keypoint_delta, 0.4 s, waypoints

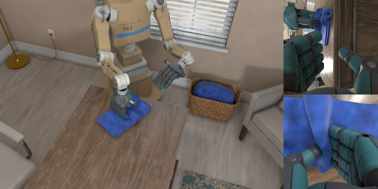R -116 1328 1084, -2 100 -3, -68 -3 -73, 5, tips 0 -25 179, 43 6 183, 14 6 183, -14 6 183, -43 6 183. L 145 1310 1315, -69 32 -65, 10 93 34, 37, tips 0 33 180, 43 -30 183, 14 -30 183, -14 -30 183, -43 -30 183. Camera 2145, 0 73 68, 100 0 0

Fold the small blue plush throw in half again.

R500443504518496457522494467t500522491i500492497m500492497r500492497l500492497 L500499501499497499500505502t500500500i500500500m500499500r500499500l500500500
